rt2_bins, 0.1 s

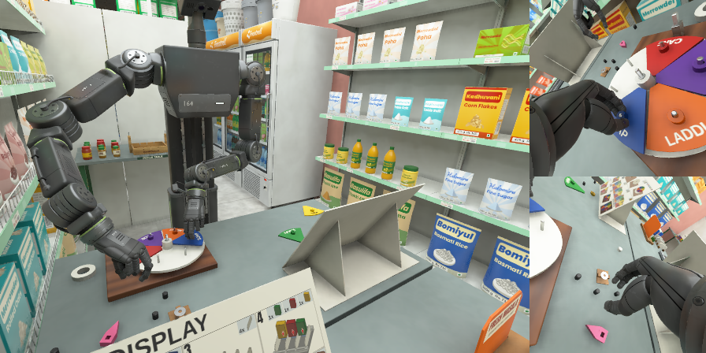R 520 -320 123, 1 0 -100, 49 87 0, 31, tips 12 17 105, 20 61 106, 5 61 106, -8 34 56, -18 33 50. L 315 -131 66, 2 0 -100, -90 44 -2, 10, tips 13 -27 105, 20 -49 105, 6 -50 105, -8 -35 50, -18 -34 45. Base. Camera 1103 -332 540, -81 49 -32, 51 86 3

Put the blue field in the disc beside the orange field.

0 128 128 128 128 128 128 155 128 128 128 128 128 128 128 128 128 128 128 128 128 128 128 128 128 126 128 128 128 255 128 128 128 128 128 128 128 128 128 128 128 128 128 128 128 128 128 128
